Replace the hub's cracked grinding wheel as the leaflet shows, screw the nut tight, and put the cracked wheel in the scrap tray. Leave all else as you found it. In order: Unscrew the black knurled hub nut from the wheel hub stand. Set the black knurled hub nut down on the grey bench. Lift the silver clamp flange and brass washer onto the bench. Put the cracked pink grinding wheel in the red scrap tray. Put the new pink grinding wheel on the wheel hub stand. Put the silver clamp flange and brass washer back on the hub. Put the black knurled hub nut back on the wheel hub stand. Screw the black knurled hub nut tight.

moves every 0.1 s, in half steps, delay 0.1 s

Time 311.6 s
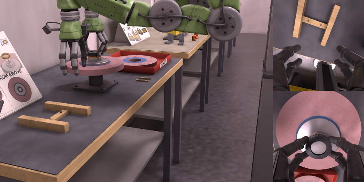C519 R457574582499600501404499528040t519473646i518529646m482528646r482472646e531536581 L452566497501600501508499600080t518548647i518452647m482452647r482548647e527526491

hold
hold
R504498499500500500500
hold
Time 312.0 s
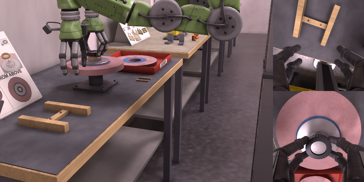C519 R457574583499600501406499535040t519473646i518529646m482528646r482472646e530536581 L452566497501600501508499600080t518548647i518452647m482452647r482548647e527526491

hold
Rt499518494i500473491m500473491r500527491
Rt500503499i500495499m500495499r500505499
R504498499500500500500t500499500i500501500m500501500r500499500
Rt500499500i500501500m500501500r500499500
Rt500499500i500501500m500501500r500499500
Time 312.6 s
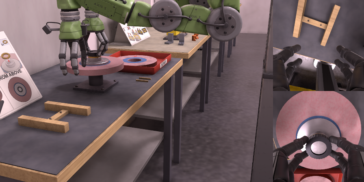C519 R457574582499600501406498535045t519470646i518531646m482531646r482470646e531536581 L452566497501600501508499600080t518548647i518452647m482452647r482548647e527526491

Rt500498500i500501500m500501500r500498500
Rt500493500i500506500m500506500r500493500
Rt499492500i500507500m500507500r500492500
Rt499495500i500505500r500495500
Rm500502500
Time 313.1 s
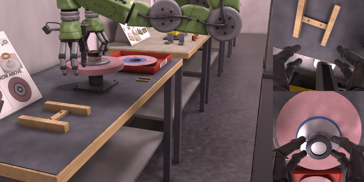C519 R457575582499600501406499535059t519463646i518538646m482538646r482462646e531536581 L452566497501600501508499600080t518548647i518452647m482452647r482548647e527526491

R504496501500496500500t500500501i500500501
R504496501500484500500
R504498501499472502500
R504498501499460502500
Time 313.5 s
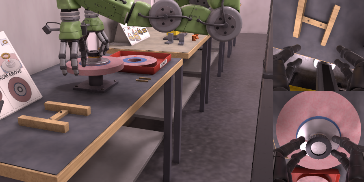C519 R457574582499600501403498525059t519463647i518538647m482538646r482462646e531536581 L452566497501600501508499600080t518548647i518452647m482452647r482548647e527526491

R503498503500448500500
R504498501500434500500
R504498501500422500500
R504498501500408500500
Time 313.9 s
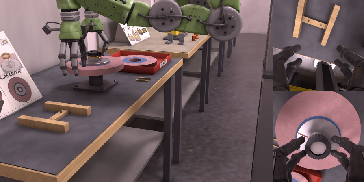C519 R457574582498600500403498477059t519463647i518538647m482538646r482462646e531535581 L452566497501600501508499600080t518548647i518452647m482452647r482548647e527526491

R504498501500400500500
R504498501500396500500
R504498499500396500500
R504498499500396500500
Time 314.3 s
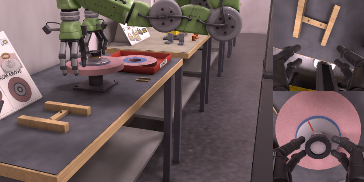C519 R457574582499600499438498421059t519463647i518538647m482538646r482462646e531534581 L452566497501600501508499600080t518548647i518452647m482452647r482548647e527526491

R504498501500396500500
R504498501500396500500
R504498501500396500500
R506498502500396500500
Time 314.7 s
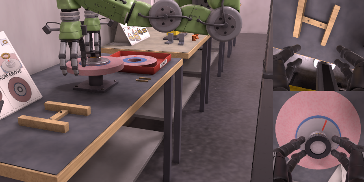C519 R458574582501600499521498402059t519463647i518538647m482538646r482462646e532532581 L452566497501600501508499600080t518548647i518452647m482452647r482548647e527526491

R504498501500396500500
R504498501500396500500
R504498499500396500500
R504498501499396502500
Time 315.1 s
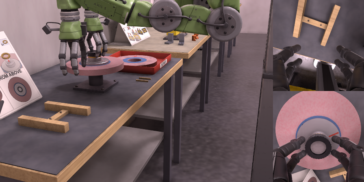C519 R458574583502600499584498446059t519463647i518538647m482538646r482462646e532529581 L452566497501600501508499600080t518548647i518452647m482452647r482548647e527526491

R504498501499396502500
R504498501500396500500
R504498501500396500500
R504498501500396500500
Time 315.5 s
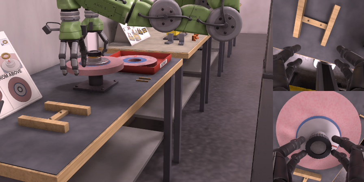C519 R458574583502600500599498512059t519463647i518538647m482538646r482462646e533527581 L452566497501600501508499600080t518548647i518452647m482452647r482548647e527526491

R504498501500396500500
R502498501500396500500
R504500501500400500500
R504498499499410502500
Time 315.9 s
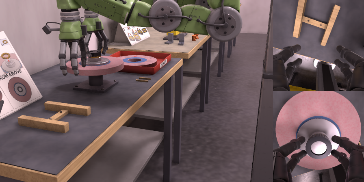C519 R457574583502600501562498578059t519463647i518538647m482538646r482462646e533524581 L452566497501600501508499600080t518548647i518452647m482452647r482548647e527526491

R504498501499422502500
R504498501500436500500
R504498501500450500500
R504498501500462500500
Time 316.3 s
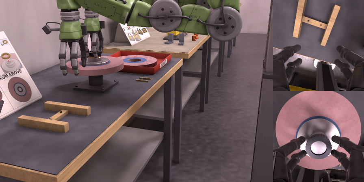C519 R457574583500600502512498599059t519463647i518538647m482538646r482462646e534521581 L452566497501600501508499600080t518548647i518452647m482452647r482548647e527526491

R504498501500474500500
hold
hold
Rt500502500i500498500m500498501r500501501
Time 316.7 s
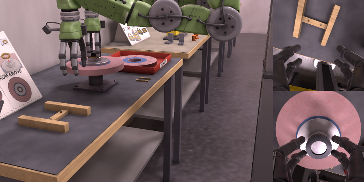C519 R457574583500600502497498600059t519463647i518538647m482538646r482462646e534520581 L452566497501600501508499600080t518548647i518452647m482452647r482548647e527526491

Rt500508500i500493500m500493501r500507501
Rt500512500i500488500m500488500r500512500
Rt500511500i500488500m500488500r500512500
Rt500507498i500490498m500490498r500510498
Rt500519493i500473490m500474491r500525491
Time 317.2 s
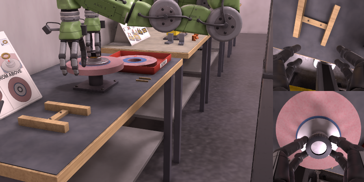C519 R457574583500600502497498600044t519471648i518531648m482531647r482471647e534520581 L452566497501600501508499600080t518548647i518452647m482452647r482548647e527526491

Rt500529487i500459480m500459481r500539481
Rt500531486i500457478m500457479r500541479
Ri500457479
Rt499530487
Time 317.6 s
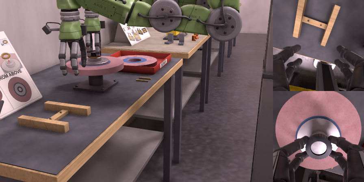C519 R457575583500600502497498600040t519473646i518529646m482529646r482473646e534520581 L452566497501600501508499600080t518548647i518452647m482452647r482548647e527526491

Rr500540481
hold
R502496501500504500500
R502498501500510500500
R504498501499516502500
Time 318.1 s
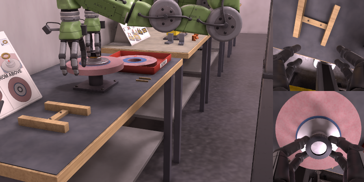C519 R457575583501600502500498600040t519473646i518529646m482529646r482473646e534521581 L452566497501600501508499600080t518548647i518452647m482452647r482548647e527526491

R504498501499522502500
R502500501498530499500
R502500501500536500500
R504500501500544500500
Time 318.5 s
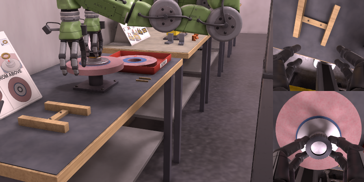C519 R457575583501600502521498598040t519473646i518529646m482529646r482473646e534522581 L452566497501600501508499600080t518548647i518452647m482452647r482548647e527526491

R504502501500550500500
R504502501500552500500
R504502501500552500500
R504502501500552500500
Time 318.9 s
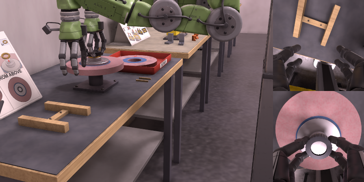C519 R457575583501600502552498585040t519473646i518529646m482529646r482473646e534523581 L452566497501600501508499600080t518548647i518452647m482452647r482548647e527526491

R504502501500552500500
R504502501500552500500
R504502501500552500500
R504500501500552500500
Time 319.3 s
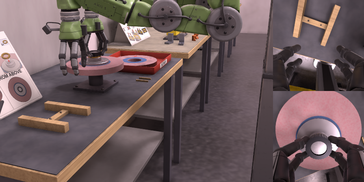C519 R457575583502600501583498555040t519473646i518529646m482529646r482473646e533525581 L452566497501600501508499600080t518548647i518452647m482452647r482548647e527526491

R504500501500552500500
R504500501500552500500
R504500501499552502500
R504500501499552502500
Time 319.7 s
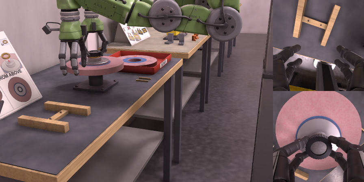C519 R458575583502600500597498524040t519473646i518529646m482529646r482473646e533526581 L452566497501600501508499600080t518548647i518452647m482452647r482548647e527526491

R504500501500552500500
R504500501500552500500
R504500501500552500500
R504500499500552500500
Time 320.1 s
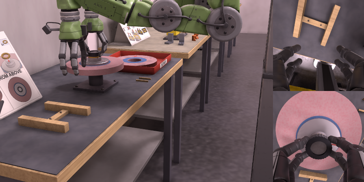C519 R458575583502600500599498485040t519473646i518529646m482529646r482473646e533528581 L452566497501600501508499600080t518548647i518452647m482452647r482548647e527526491

R504500499500554500500
R504500499500554500500
R504500499500552500500
R504500499500542500500
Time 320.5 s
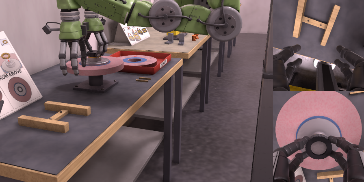C519 R458575583502600499586498449040t519472646i518529646m482529646r482473646e532529581 L452566497501600501508499600080t518548647i518452647m482452647r482548647e527526491

R504500499499530502500
R504498501500498500500
hold
hold
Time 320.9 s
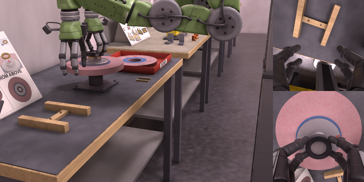C519 R458575583502600499581498441040t519473646i518529646m482528646r482473646e532530581 L452566497501600501508499600080t518548647i518452647m482452647r482548647e527526491

hold
hold
R504498501500504500500
R504498501500508500500i501457479m501458480r501540481
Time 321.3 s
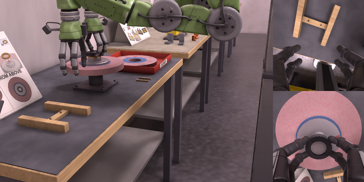C519 R458575583502600499580498440040t519472646i518529646m482528646r482473646e532530581 L452566497501600501508499600080t518548647i518452647m482452647r482548647e527526491

R504498501500510500500i501457479m501458480r501540481
R504498501500512500500i501458479m501458480r501540481
R504498501500514500500i501458479m501458480r501540481
R504498501500514500500i501458479m501458480r501540481
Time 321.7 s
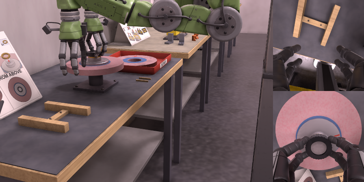C519 R458575583502600499577498436040t519472646i518529646m482529646r482473646e532530581 L452566497501600501508499600080t518548647i518452647m482452647r482548647e527526491

R504498499500512500500i501458479m501458480r501540481
R504498499500510500500i501458479m501458480r501540481
R504498501500510500500i501458479m501458480r501540481
Ri501458479m501458480r501540481
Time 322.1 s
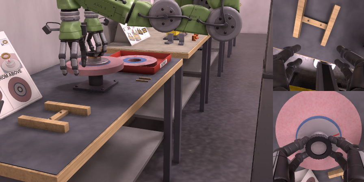C519 R458575583502600499574498432040t519472646i518529646m482529646r482473646e532530581 L452566497501600501508499600080t518548647i518452647m482452647r482548647e527526491

R504498499500510500500i501458479m501458480r501540481
Ri501458479m501458480r501540481
R504498501500508500500i501458479m501458480r501540481
R504498501500508500500i501458479m501458480r501540481
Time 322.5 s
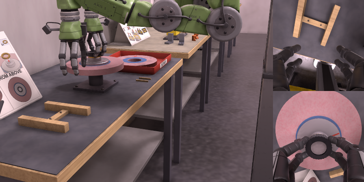C519 R458575583502600499572498431040t519472646i518529646m482529646r482473646e532530581 L452566497501600501508499600080t518548647i518452647m482452647r482548647e527526491

R504498499500510500500i501458479m501458480r501540481
Ri501458479m501458480r501540481
R504498499500508500500i501458479m501458480r501540481
R504498499500510500500i501458479m501458480r501540481
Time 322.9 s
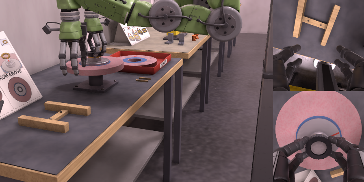C519 R458575583502600499570498429040t519472646i518529646m482529646r482473646e532530581 L452566497501600501508499600080t518548647i518452647m482452647r482548647e527526491

R504498499500512500500i501458479m501458480r502540481
R504498501500514500500i501458479m502458480r502540481
R504498501500516500500i502458479m502458480r502540481
R504498501500516500500i502458479m502458480r502540481
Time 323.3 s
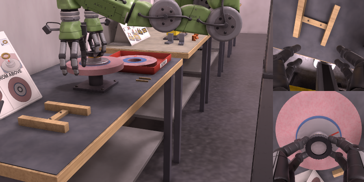C519 R458575583501600499566498425040t519472646i518528646m482529646r482473646e532531581 L452566497501600501508499600080t518548647i518452647m482452647r482548647e527526491

R504498501500514500500i502458479m502458480r502540481
R504498499500512500500i502458479m502458480r502540481
R504498499500512500500i502458479m502458480r502540481
R504498499500512500500i502458479m502458480r502540481
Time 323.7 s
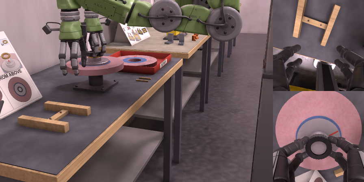C519 R458575583501600499563498422040t519472646i518528646m482529646r482473646e532531581 L452566497501600501508499600080t518548647i518452647m482452647r482548647e527526491

R504498499500512500500i502458479m502458480r502540481
R504498499500512500500i502458479m502458480r502540481
Ri502458479m502458480r502540481
Ri502458479m502458480r502540481
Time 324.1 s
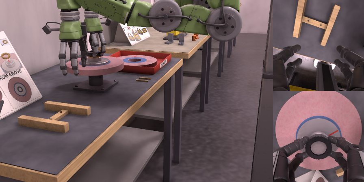C519 R458575583501600499561498421040t519472646i518528646m482529646r482473646e532531581 L452566497501600501508499600080t518548647i518452647m482452647r482548647e527526491

Ri502458479m502458480r502540481
Ri502458479m502458480r502540481
Ri502458479m502458480r502540481
Ri502458479m502458480r502540481
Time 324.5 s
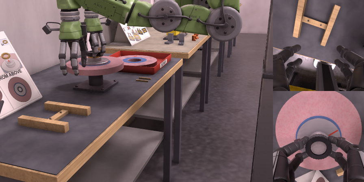C519 R458575583501600499560498420040t519472646i518528646m482529646r482473646e532531581 L452566497501600501508499600080t518548647i518452647m482452647r482548647e527526491

Ri502458479m502458480r502540481
Ri502458479m502458480r502540481
R504498499500510500500i502458479m502458480r502540481
R504498499500514500500i502458479m502458480r502540481
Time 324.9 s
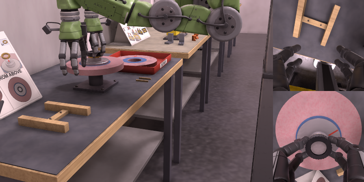C519 R458575583501600499559498419040t519472646i518528646m482529646r482473646e532531581 L452566497501600501508499600080t518548647i518452647m482452647r482548647e527526491

R504498499500514500500i502458479m502458480r502540481
R504498499500514500500t499531487i502458479m502458480r502540481
R504498499500516500500i502458479m502458480r502540481
R504498499500516500500i502458479m502458480r502540481
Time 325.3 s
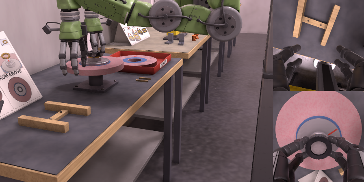C519 R458575583501600499554498416041t518472646i518528646m482529646r482473646e532531581 L452566497501600501508499600080t518548647i518452647m482452647r482548647e527526491

Rt500531487i502458479m502458480r502540481
Ri502458479m502458480r502539481
Ri502458479m502458480r502540481
Ri502458479m502458480r502540481
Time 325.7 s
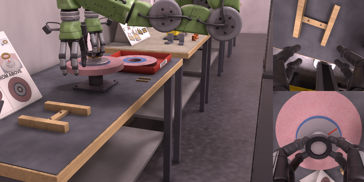C519 R458575583501600499553498415041t518472646i518528646m482529646r482473646e532531581 L452566497501600501508499600080t518548647i518452647m482452647r482548647e527526491

Ri502458479m502458480r502540481
R504498499500510500500i502458479m502458480r502540481
R504498499500512500500i502458479m502458480r502540481
R504498499500514500500i502458479m502458480r502540481
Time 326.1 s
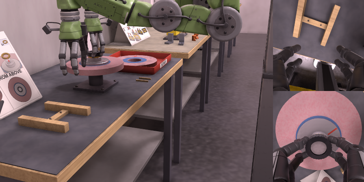C519 R458575583501600499551498414041t518472646i518528646m482529646r482473646e532531581 L452566497501600501508499600080t518548647i518452647m482452647r482548647e527526491

R504498499500516500500i502458479m502458480r502540481
R504498499500518500500i502458479m502458480r502540481
R504498499500518500500i502458479m502458480r502540481
R504498501500518500500i502458479m502458480r502540481
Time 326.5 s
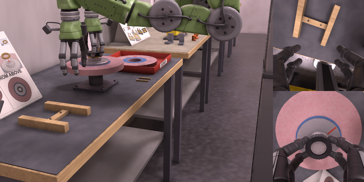C519 R458575582501600499546498411041t518472646i518528646m482529646r482473646e532531581 L452566497501600501508499600080t518548647i518452647m482452647r482548647e527526491

Ri502458479m502458480r502540481
Ri502458479m502458480r502539481
Ri502458479m502458480r502539481
Ri502458479m502458480r502540481
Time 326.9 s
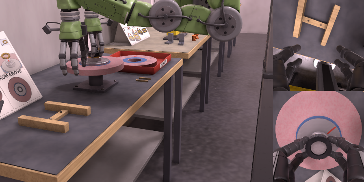C519 R458575582501600499544498410040t519472646i518528646m482529646r482473646e532531581 L452566497501600501508499600080t518548647i518452647m482452647r482548647e527526491

Ri502458479m502458480r502539481
R503498499500514500500i502458479m502458480r502539481
R503498499500518500500i502458479m502458480r502539481
R504498499500518500500i502458479m502458480r502539481
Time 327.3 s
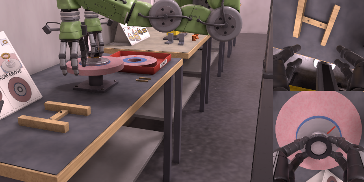C519 R458575582501600499541498409040t519472646i518528646m482529646r482473646e532531581 L452566497501600501508499600080t518548647i518452647m482452647r482548647e527526491

R504498499500518500500i502458479m502458480r502539481
R503498499500520500500i502458479m502458480r502539481
R503498499500520500500i502458479m502458480r502539481
Ri502458479m502458480r502539482
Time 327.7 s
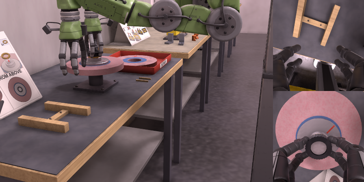C519 R458575582501600499536498407040t519472646i518528646m482528646r482473646e532532581 L452566497501600501508499600080t518548647i518452647m482452647r482548647e527526491

Ri502458479m502458480r502539482
Ri502458479m502458480r502539482
Ri502458479m502458480r502539481
Ri502458479m502458480r502539481
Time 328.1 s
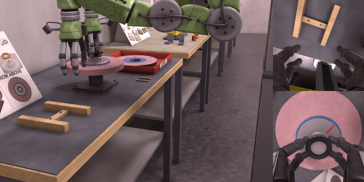C519 R458575582501600499535498406040t519472646i518528646m482528646r482473646e532532581 L452566497501600501508499600080t518548647i518452647m482452647r482548647e527526491

Rt499521493i501471489m501471489r501527490
Rt500505499i500493499m500493499r500507499
Rt500499500i500501500m500501500r500499500
Rt500499500i500501500m500501500r500499500
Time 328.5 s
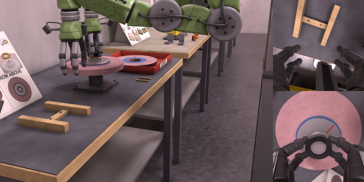C519 R458575582501600498533498406044t519470646i518530646m482530646r482471646e531532581 L452566497501600501508499600080t518548647i518452647m482452647r482548647e527526491

Rt500499500i500501500m500501500r500499500
Rt500499500i500501500m500502500r500499500
Rt500495500i500506500m500506500r500493500
Rt500487500i500513500m500512500r500485500
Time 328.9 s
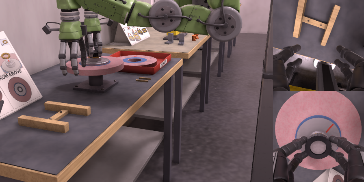C519 R458575582501600499531498405050t519466646i518533646m482532646r482468646e531532581 L452566497501600501508499600080t518548647i518452647m482452647r482548647e527526491

Rt500483500i500516500m500515500r500481500
Rt500490500i500511500r500488500
Rr500495500
Rm500503500
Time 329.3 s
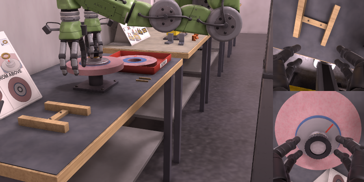C519 R458575582501600498530498405079t519452647i518547647m482546646r482452646e531532581 L452566497501600501508499600080t518548647i518452647m482452647r482548647e527526491

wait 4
R506498502
R506500502
hold
hold
